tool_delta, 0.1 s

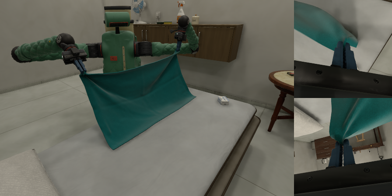R -325 227 791, 54 59 -60, 74 0 67, 5. L 245 228 1344, -18 96 -20, 65 27 71, 3. Camera 614, -1 44 90, 100 2 0

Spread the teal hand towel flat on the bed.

R490491474499499499495 L511487480501500500498
